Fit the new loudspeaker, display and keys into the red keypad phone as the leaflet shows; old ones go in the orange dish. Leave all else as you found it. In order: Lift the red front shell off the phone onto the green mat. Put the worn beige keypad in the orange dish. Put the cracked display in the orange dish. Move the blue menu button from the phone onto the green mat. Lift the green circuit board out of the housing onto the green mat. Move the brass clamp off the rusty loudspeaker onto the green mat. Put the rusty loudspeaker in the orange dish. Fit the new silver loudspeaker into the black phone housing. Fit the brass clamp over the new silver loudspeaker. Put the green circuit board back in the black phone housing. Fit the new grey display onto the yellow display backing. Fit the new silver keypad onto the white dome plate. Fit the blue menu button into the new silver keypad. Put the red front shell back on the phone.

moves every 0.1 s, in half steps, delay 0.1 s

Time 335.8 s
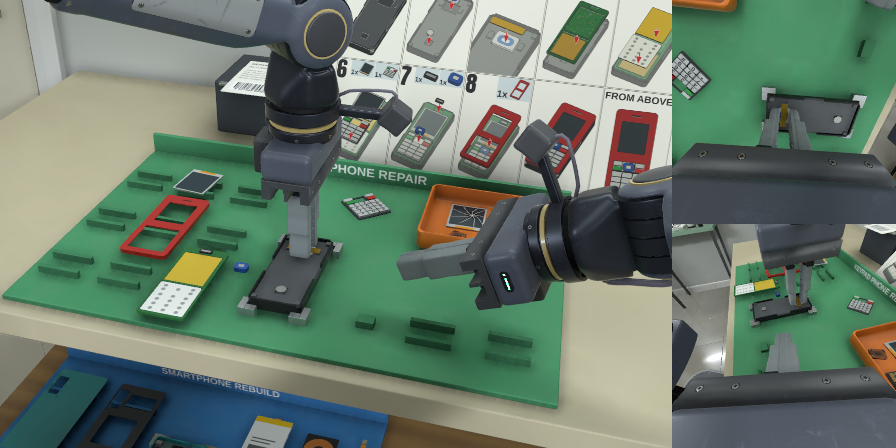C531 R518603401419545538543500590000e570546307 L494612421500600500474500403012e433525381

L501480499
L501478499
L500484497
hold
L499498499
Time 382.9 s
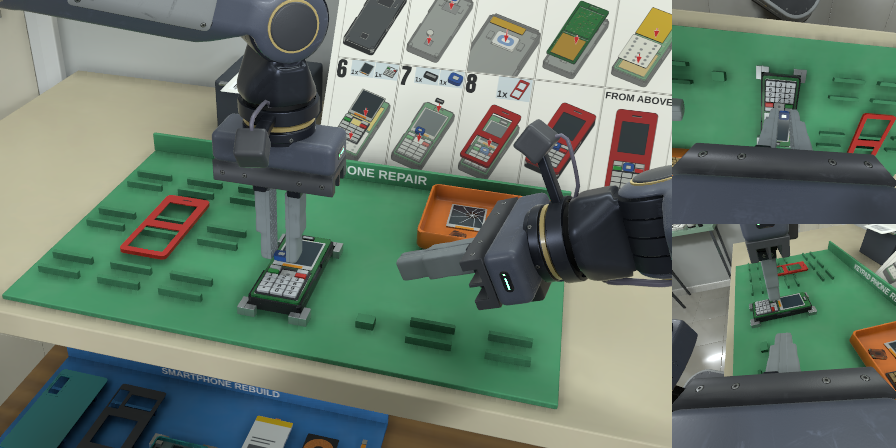C531 R518603401419545538543500590000e570546307 L490607410500600500403500526014e421525379

L504508493
L503506494
L501506496
L498504496
L497502497
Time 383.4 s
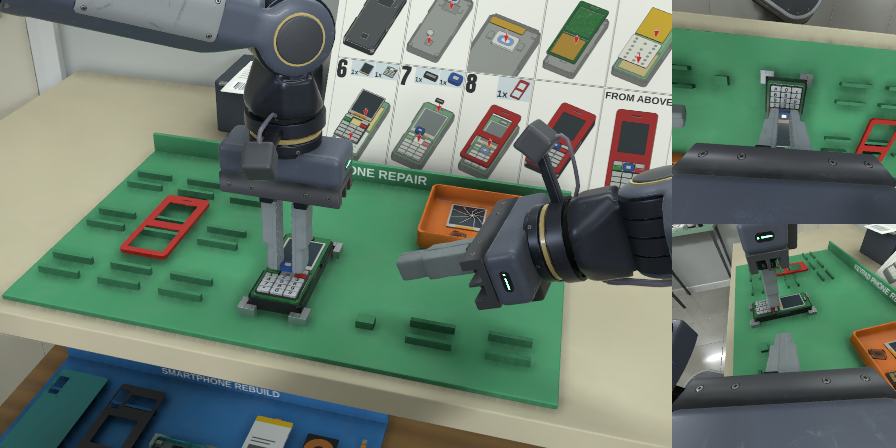C531 R518603401419545538543500590000e570546307 L491609409500600500403500526014e422525380

hold
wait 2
L501500499
L501502499
L501502499
hold
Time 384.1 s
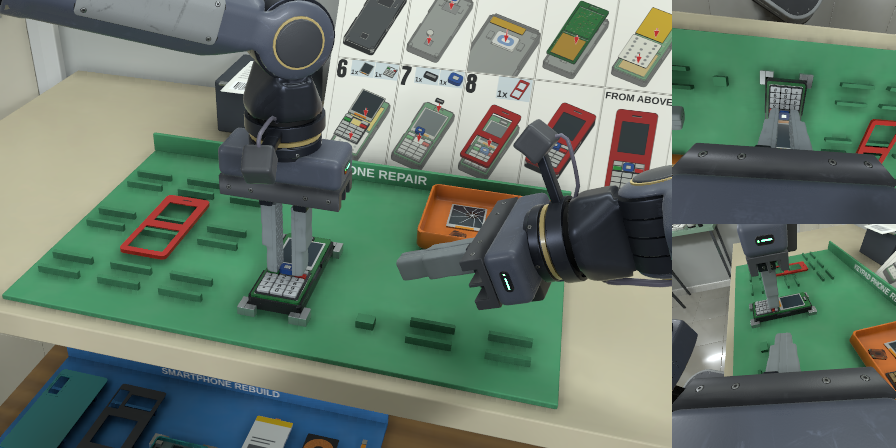C531 R518603401419545538543500590000e570546307 L491610409500600500403500526014e423525380

hold
L500500497
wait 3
L499500499
hold
hold
L500498500500502500500
hold
hold
L500498497
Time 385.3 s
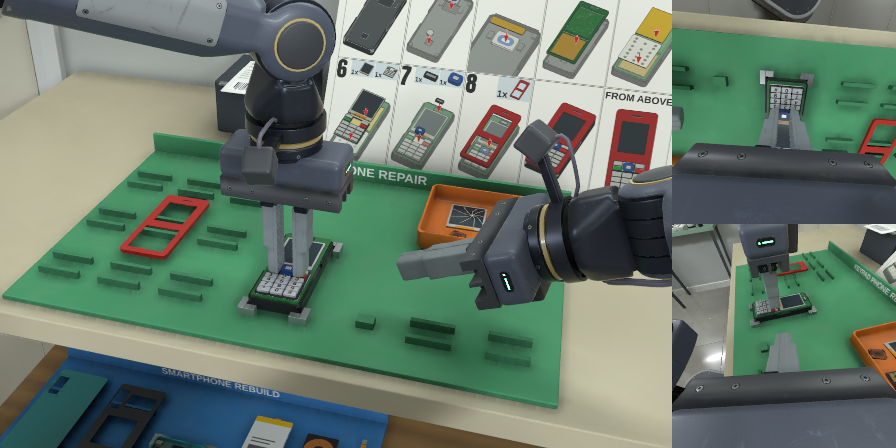C531 R518603401419545538543500590000e570546307 L491610409500600500404500527014e423525381

hold
L500500497
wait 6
L498498496
hold
hold
hold
hold
L500496497
hold
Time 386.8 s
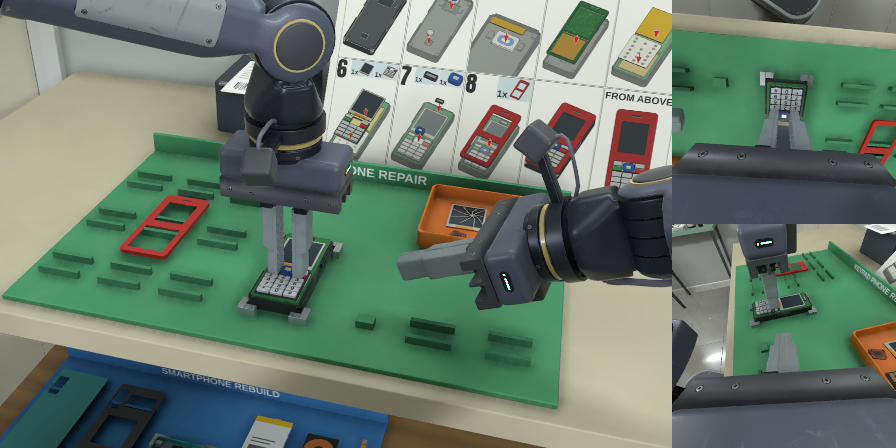C531 R518603401419545538543500590000e570546307 L491610409500600500404500527014e423525380

L499498499500498500500
hold
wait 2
L500498500
hold
L500500500
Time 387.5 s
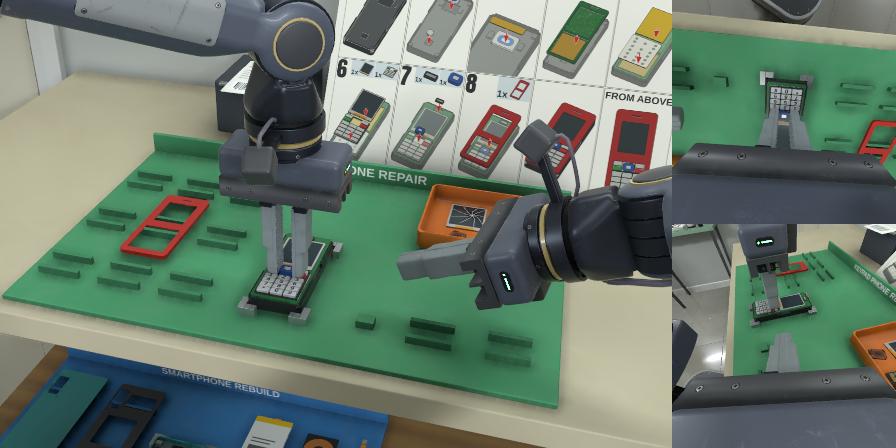C531 R518603401419545538543500590000e570546307 L491610409500600500403500526014e423525380

L499502499
hold
hold
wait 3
L498500496
hold
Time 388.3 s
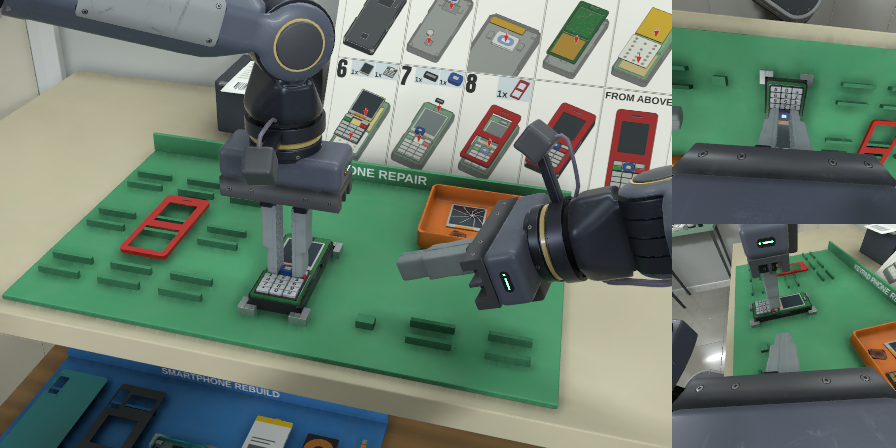C531 R518603401419545538543500590000e570546307 L491610409500600500403500526014e423525380

L500498497
hold
hold
L501498499
hold
hold
L500498497
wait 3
L497500497
Le495504506
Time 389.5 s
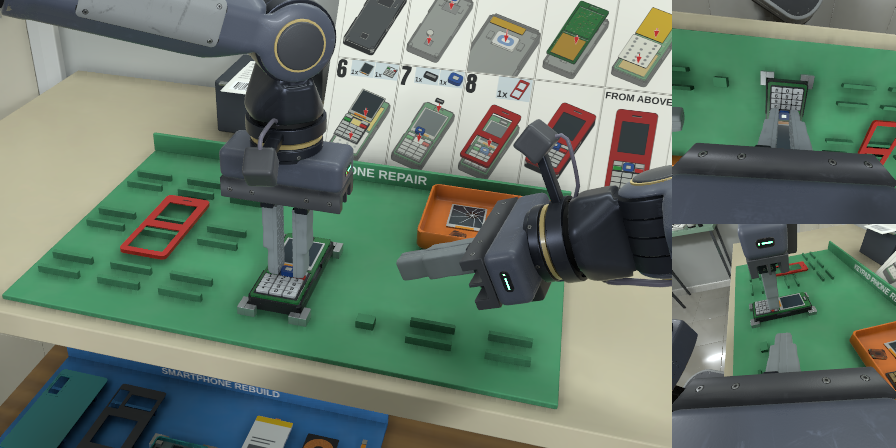C531 R518603401419545538543500590000e570546307 L491610409500600500403500526014e423525380

L497500497
hold
L500500497
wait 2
L500500500
L500502500
hold
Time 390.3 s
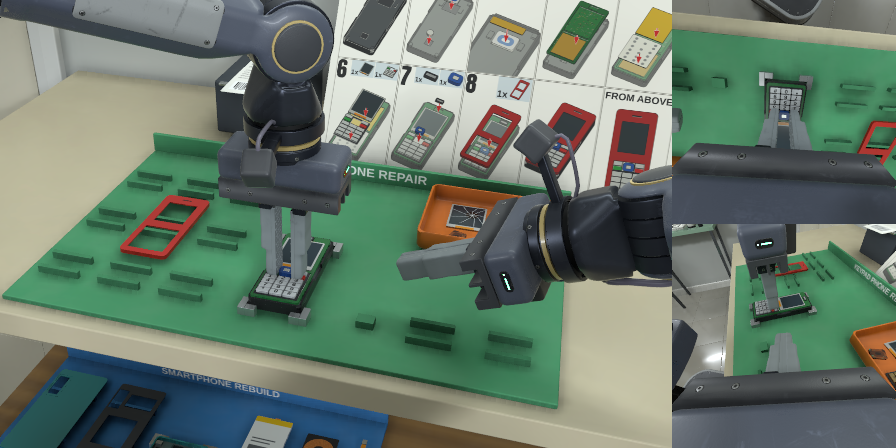C531 R518603401419545538543500590000e570546307 L491610409500600500403500526014e422526381

hold
L501500499
hold
L501500499501502499500
hold
hold
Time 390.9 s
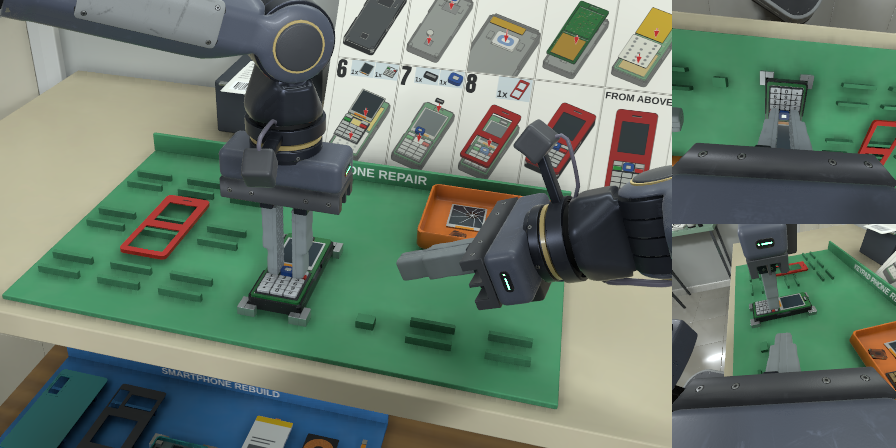C531 R518603401419545538543500590000e570546307 L491610409500600500404500526014e422526381

hold
L500498497
L501498499
L500500500
L500500500
hold
hold
L497500497500498500500
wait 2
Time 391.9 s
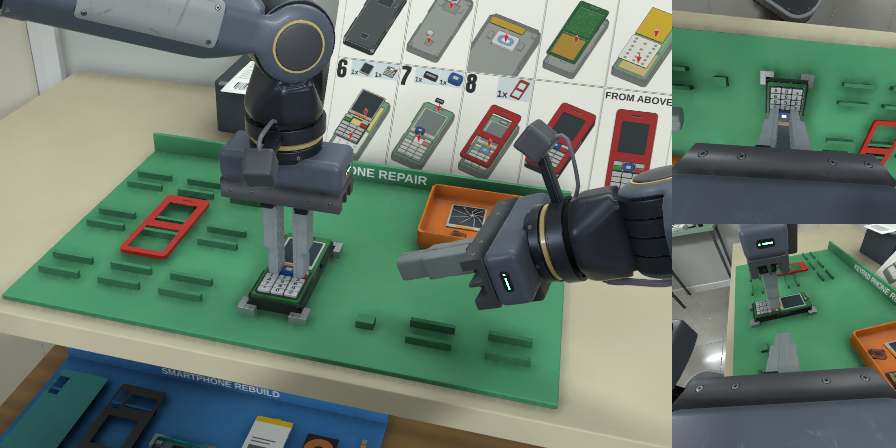C531 R518603401419545538543500590000e570546307 L491610409501600500403501526014e422526381

hold
L498500496
hold
hold
L500500497
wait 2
L500500497500500500515
L501500499500500500506
hold
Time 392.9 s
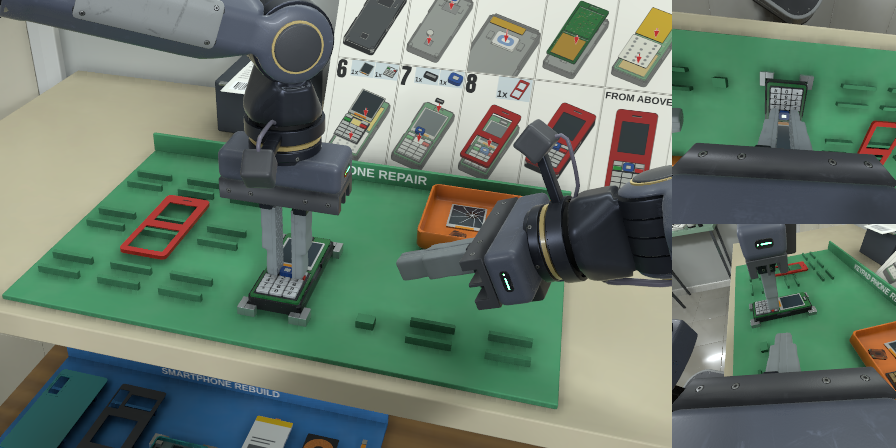C531 R518603401419545538543500590000e570546307 L491610408500600500403500526014e422526381

L501500499
L500500497500500500497
hold
hold
hold
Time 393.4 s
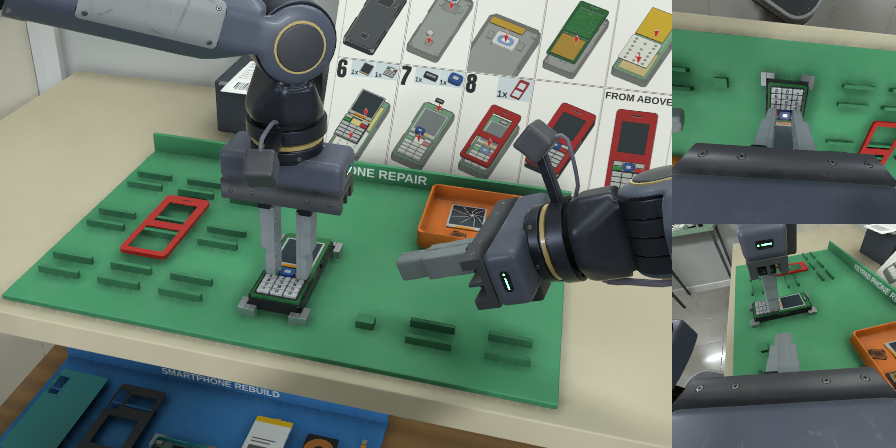C531 R518603401419545538543500590000e570546307 L492610408500600500403500526023e422526381

L499500499500500500497
hold
L499500499500500500497
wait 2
L499500499500500500497
hold
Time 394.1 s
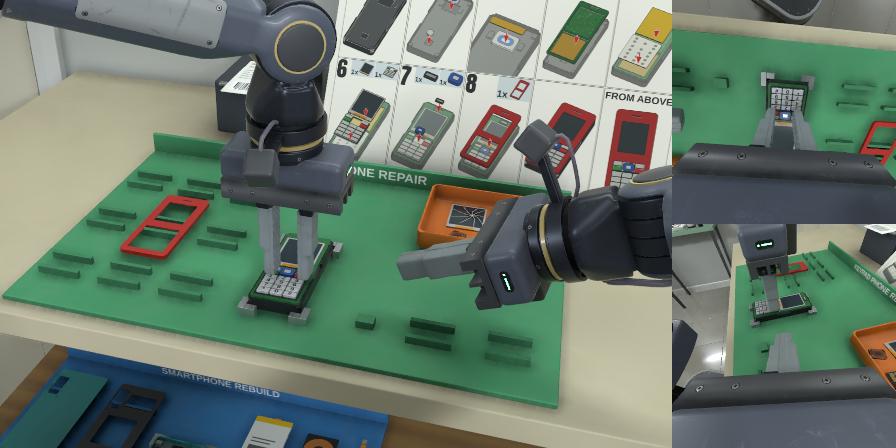C531 R518603401419545538543500590000e570546307 L492610408500600500403500526019e422526381

hold
L500494497
L499488499
L499480499
L497476497
L500482497
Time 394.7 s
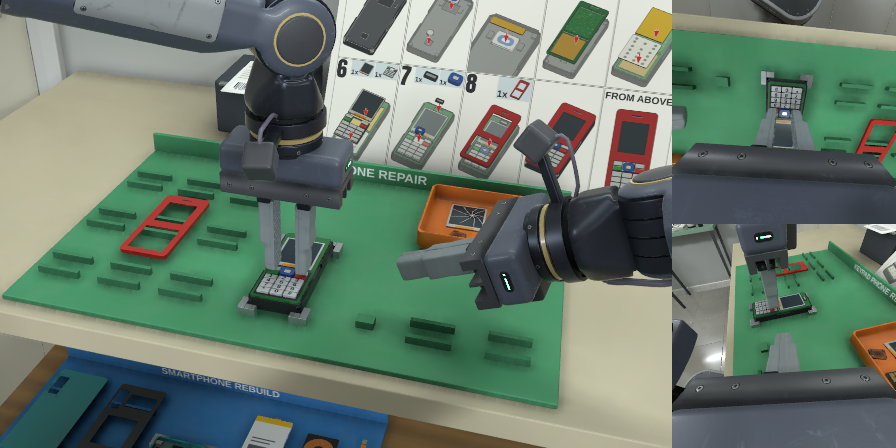C531 R518603401419545538543500590000e570546307 L491608408500600500403500526019e422525380

L501490499501500499500
hold
hold
L494498500500500500540
L489494503500500500540
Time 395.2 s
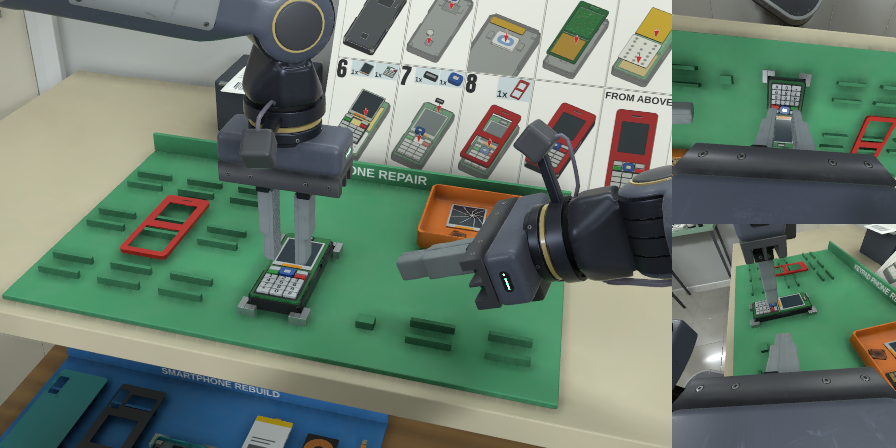C531 R518603401419545538543500590000e570546307 L491606408501600500403501526019e422525379

L481492510500500500540
L475492516500500500540
L466492523500500500537
L459490531
L450492535
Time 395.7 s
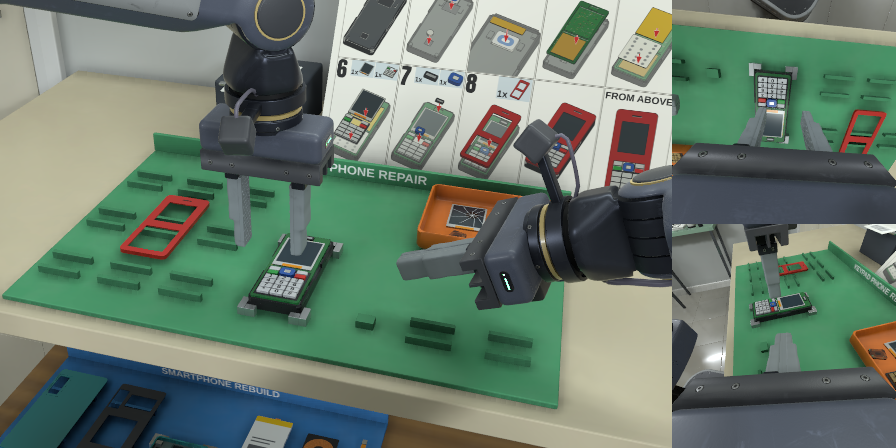C531 R518603401419545538543500590000e570546307 L486605412501600500403501526052e419524377

L444492539
L439496544
L438502549
L440506546
L444508541
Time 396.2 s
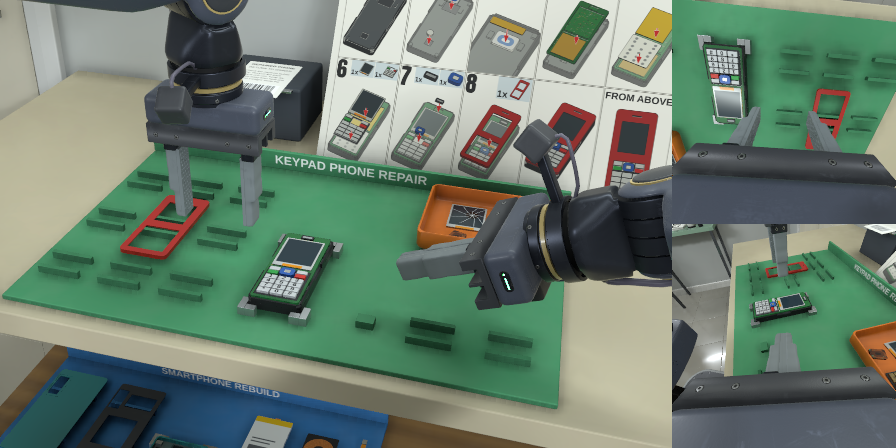C531 R518603401419545538543500590000e570546307 L472604423501600500403501526060e414523374

L452512532
L460512526
L469512520
L477512514
L486514509
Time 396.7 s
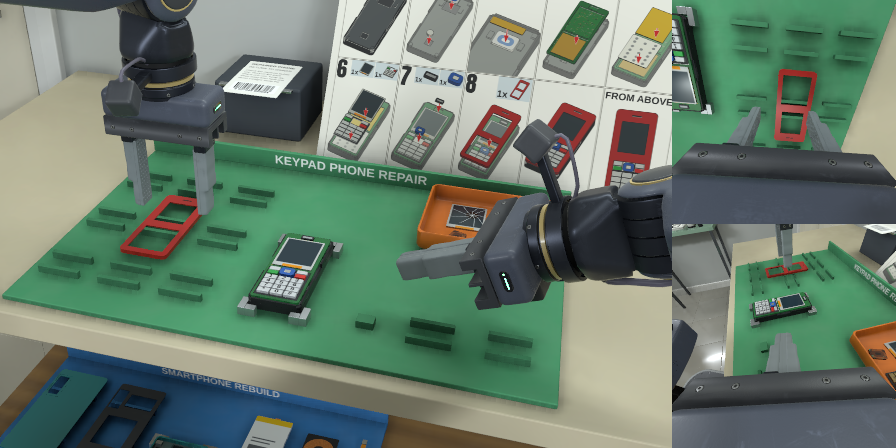C531 R518603401419545538543500590000e570546307 L460607432501600500403501526060e411524375

L493514505
L496512502
L497512500501500501500
L499508499
L500506497
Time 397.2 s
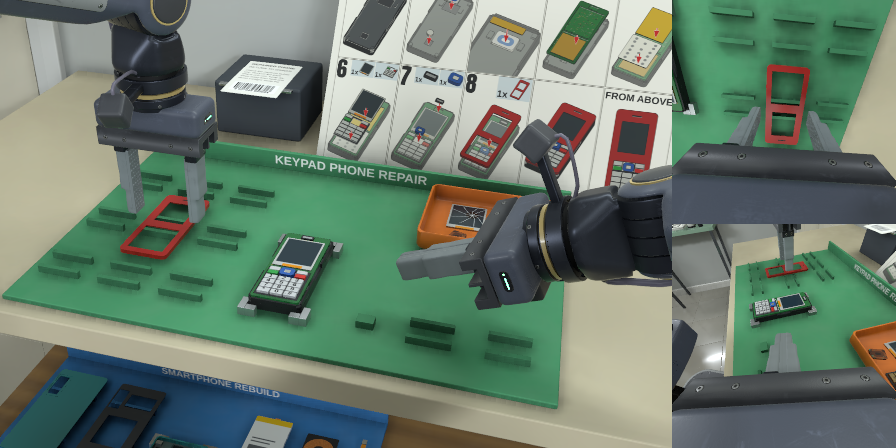C531 R518603401419545538543500590000e570546307 L457611434500600500403500526060e410526377

hold
hold
hold
L501502496
L501506496
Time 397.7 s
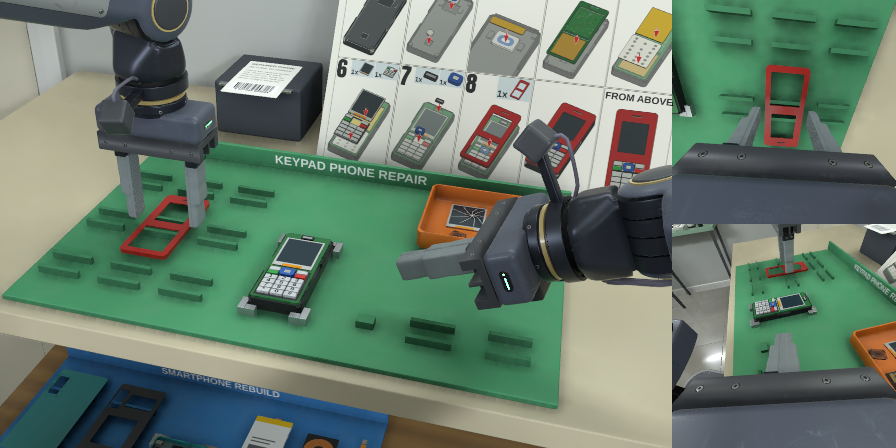C531 R518603401419545538543500590000e570546307 L457612434500600500403500526060e411526377

L500510497
L500510497
L500506497
hold
hold
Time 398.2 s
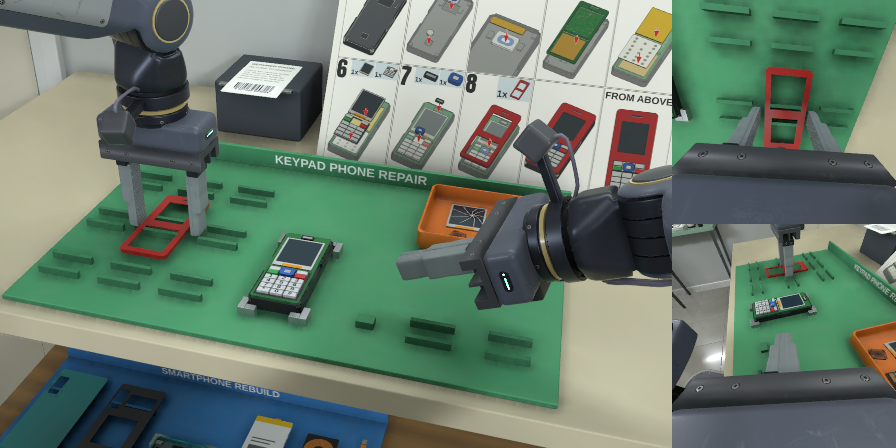C531 R518603401419545538543500590000e570546307 L457614434500600500403500526060e411526378

L500498497500500500491
hold
hold
L501498499500500500491
hold
hold
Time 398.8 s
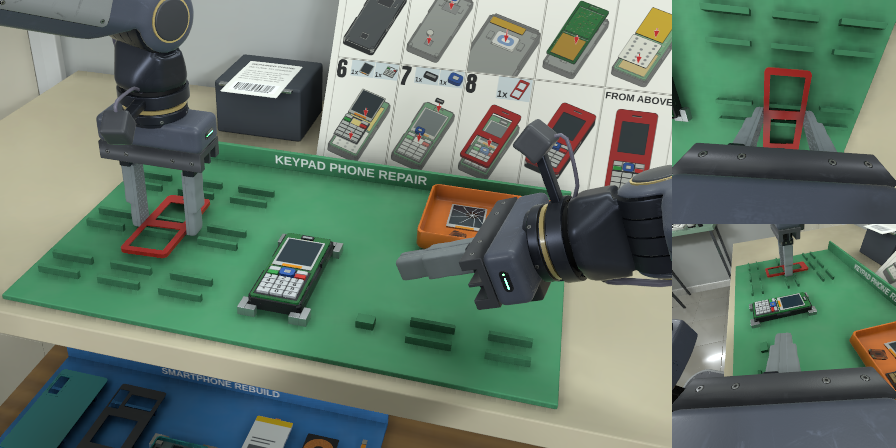C531 R518603401419545538543500590000e570546307 L457614434500600500403500526052e411526378

hold
hold
L501498499500500500515
L501498499500500500504
hold
hold
L500498497
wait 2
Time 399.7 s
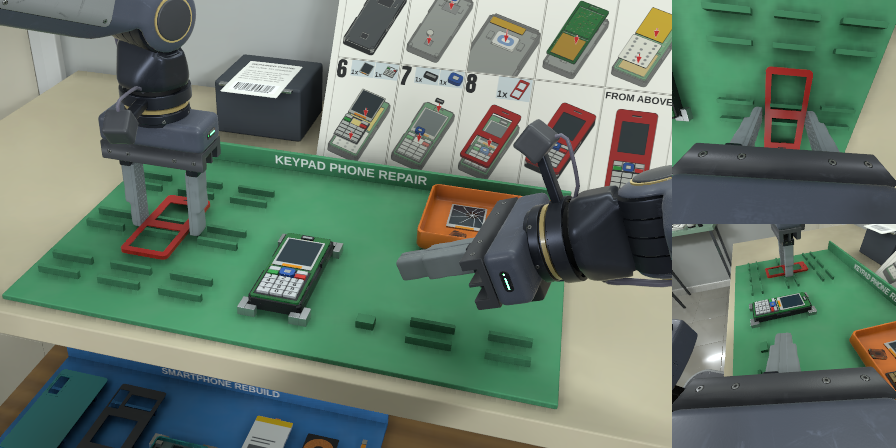C531 R518603401419545538543500590000e570546307 L458614434500600500403500526056e411527378

hold
hold
L497498497501500499500
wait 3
L501498499500500500497
hold
hold
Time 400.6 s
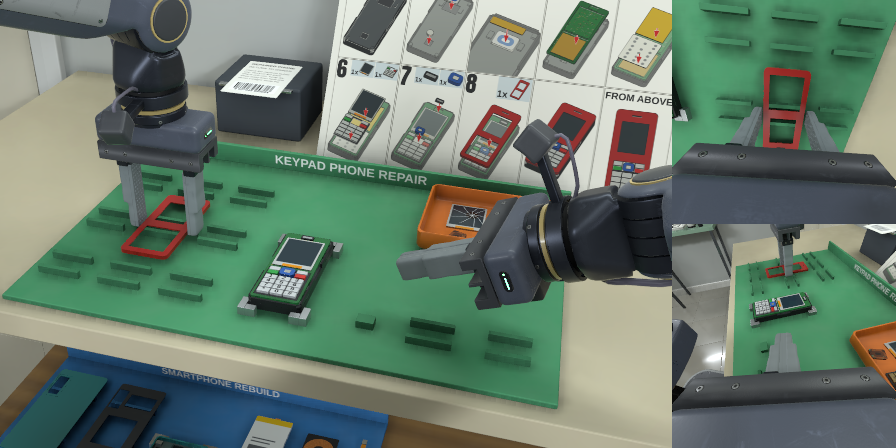C531 R518603401419545538543500590000e570546307 L457614434500600500403500526056e410526377

hold
hold
L500498497500500500497
hold
hold
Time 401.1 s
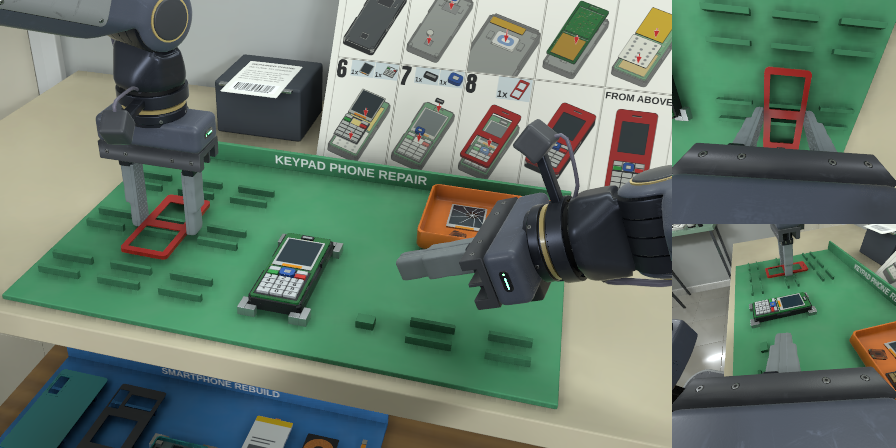C531 R518603401419545538543500590000e570546307 L457614434500600500403500526052e410526378

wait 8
L499496499500500500491
L499492499
L501488499
L503486497
L505484494
L508484491
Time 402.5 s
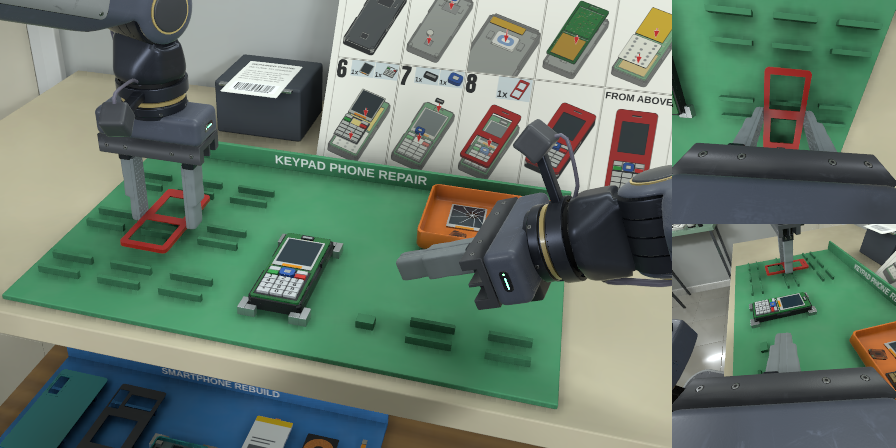C531 R518603401419545538543500590000e570546307 L457612434500600500403500526052e411526377

L515482489
L520480486
L526482483
L531484477
L539486471
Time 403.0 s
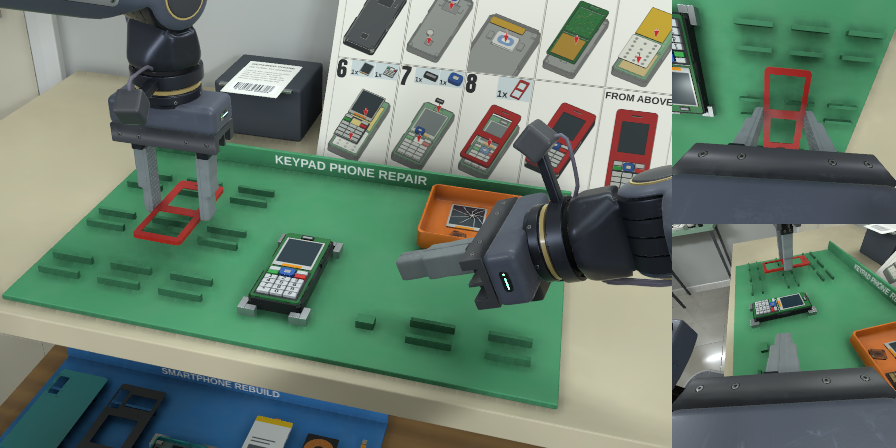C531 R518603401419545538543500590000e570546307 L463608431500600500403500526052e412525376

L548488468
L553490464
L557492463500500497500e513506512
L557494463
L557496463
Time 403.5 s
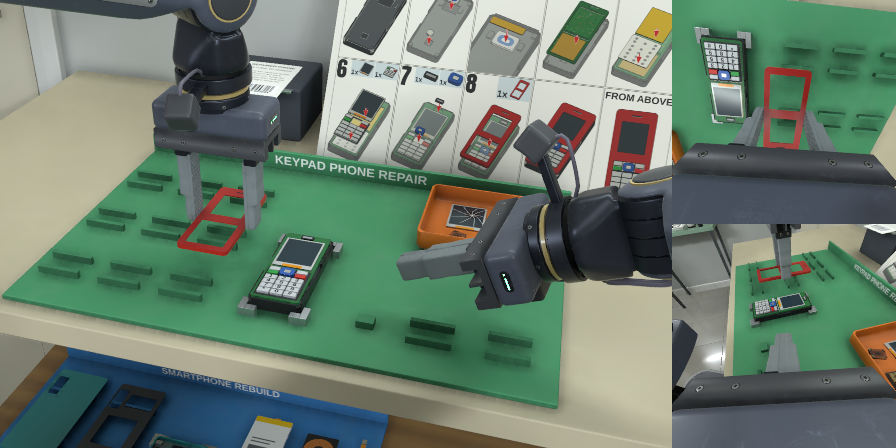C531 R518603401419545538543500590000e570546307 L476605423501600500403501526052e415524376

L553498467
L547500472
L540504474
L531508477
L522510482
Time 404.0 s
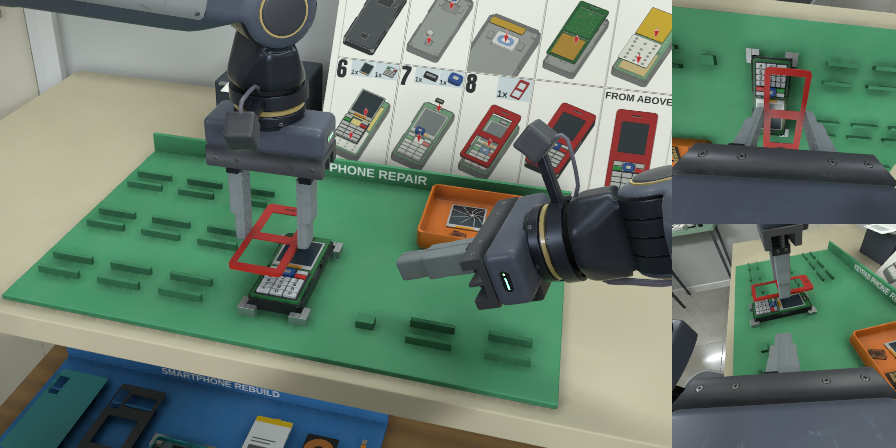C531 R518603401419545538543500590000e570546307 L489606415501600500403501526052e420526380

L516510485
L512510489
L508508494
L504506496
L501504496
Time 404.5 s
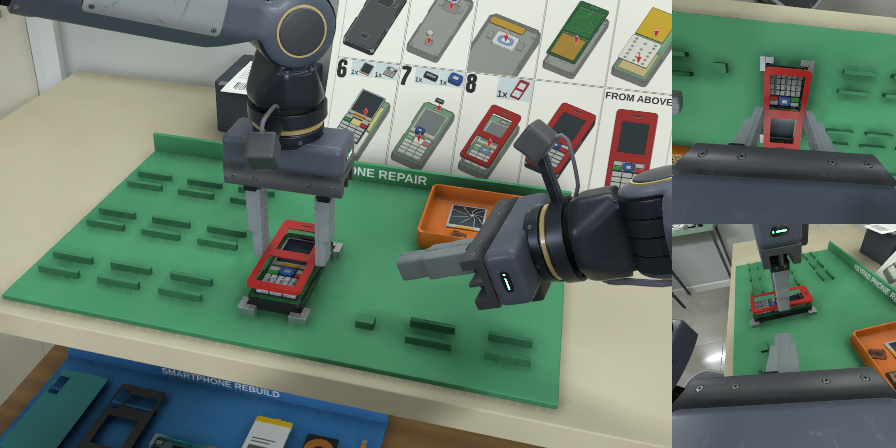C531 R518603401419545538543500590000e570546307 L492609413501600500403501526052e423527382

L500504497
L500504497
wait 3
L499500499
hold
L499502499
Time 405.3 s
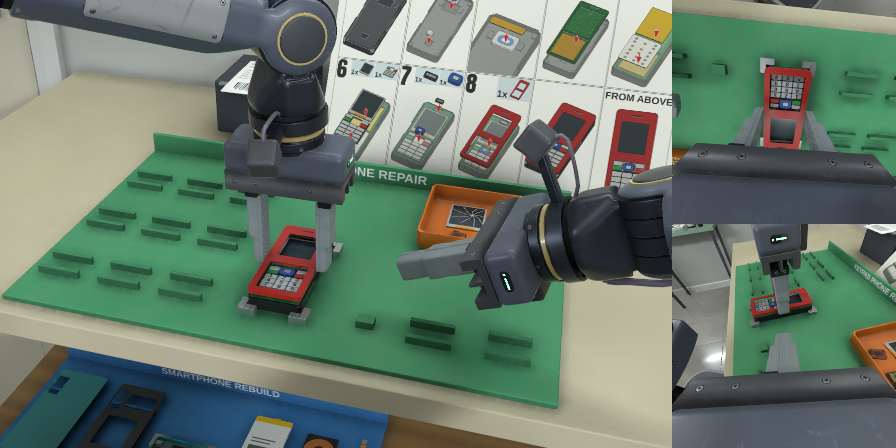C531 R518603401419545538543500590000e570546307 L492610412501600500403501526052e423527382

L499502499
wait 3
L500498497
hold
L500500497
hold
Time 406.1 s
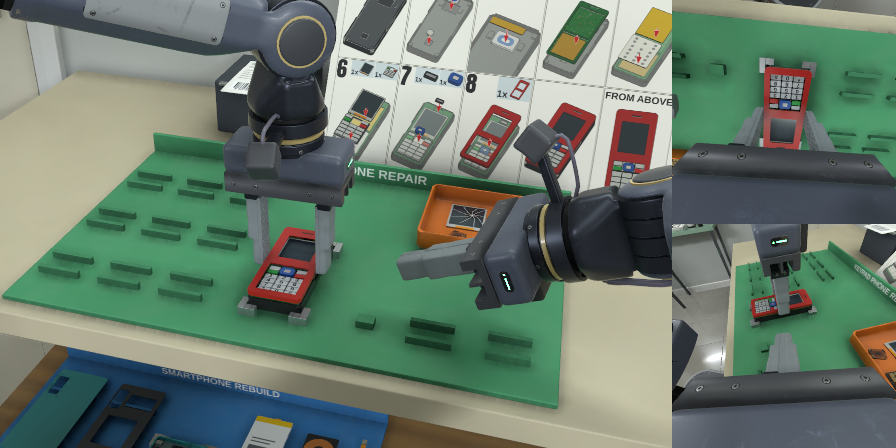C531 R518603401419545538543500590000e570546307 L492611412501600500403502526052e423527382

L500502497
hold
L499500499
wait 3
L499502499
hold
hold
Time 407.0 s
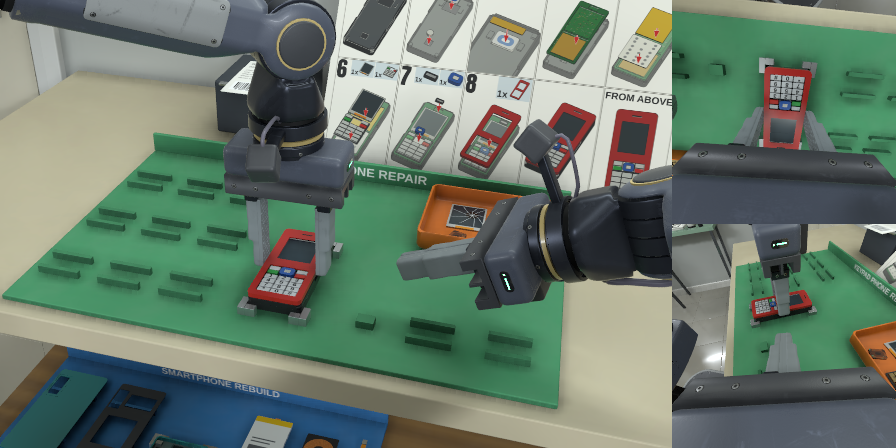C531 R518603401419545538543500590000e570546307 L492611412502600500403502526052e423527383

L497502497
L497504497
L497504497500500500500
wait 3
L497506497
L498508496
L500508497
hold
hold
L500506497
L500504497
hold
L500502497
hold
L500500497
L500498497
hold
L499496499
L499494499
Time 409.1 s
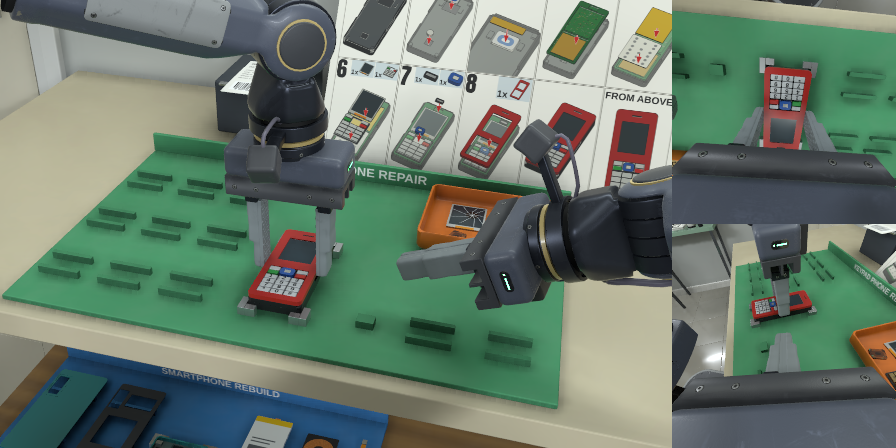C531 R518603401419545538543500590000e570546307 L492611412502600500403502526052e423527383

hold
hold
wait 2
L500500497
L499502499
hold
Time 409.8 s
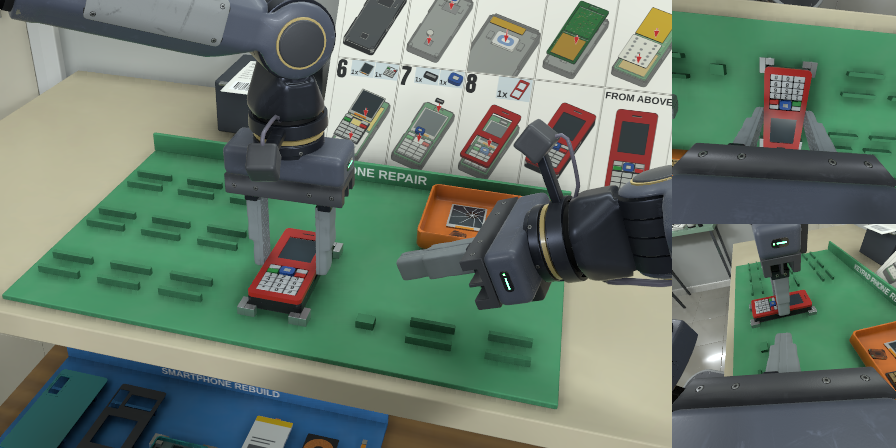C531 R518603401419545538543500590000e570546307 L492611412502600500403502526052e423527383

L499500499
hold
hold
L499500499500500500515
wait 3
L500498497
hold
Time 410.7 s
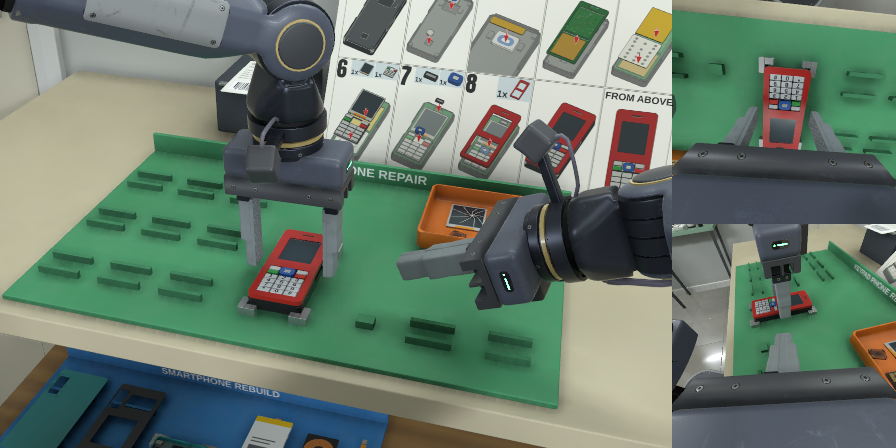C531 R518603401419545538543500590000e570546307 L492612413502600500403502526067e423527383

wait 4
L500496497
L500490497
L500480497
L500470497
L500460497
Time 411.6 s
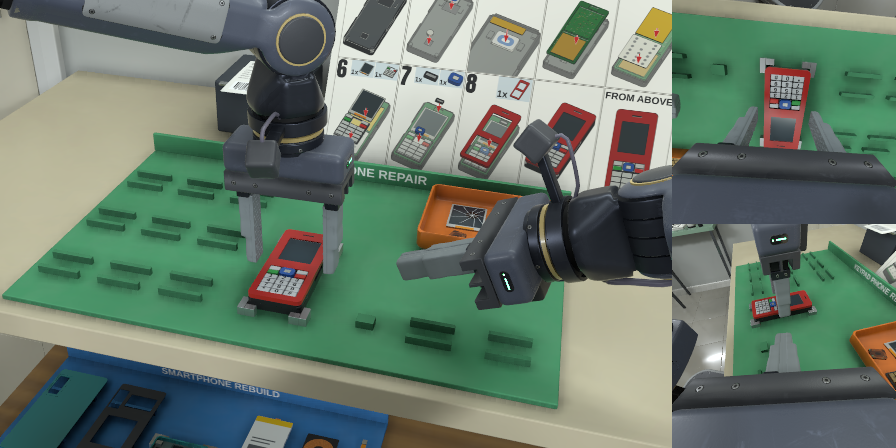C531 R518603401419545538543500590000e570546307 L492610412502600499403502526067e423527382

L499454499
L499460499
hold
L499494499
hold
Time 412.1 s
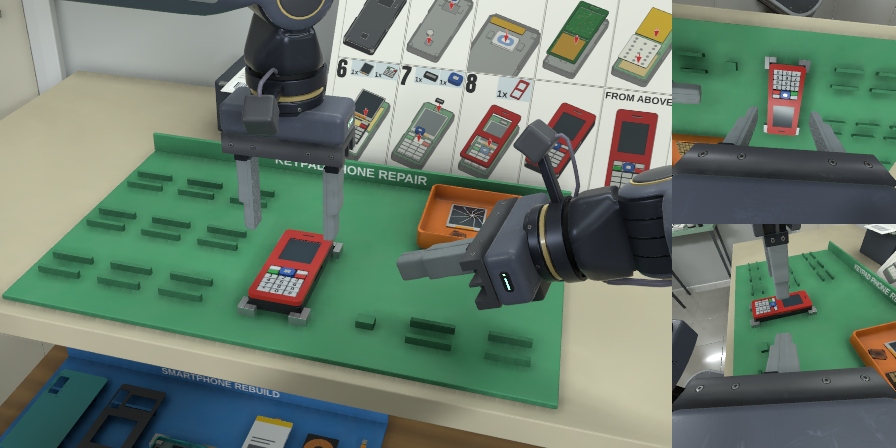C531 R518603401419545538543500590000e570546307 L492601412502600500403502526067e422525379

hold
R505492494500500500540 L499492499500500500513
R511484491500500500540 L498482496
R516476488500500500540 L496472496
R519472488500500500540 L491468495
R523466486500500500540 L487464496
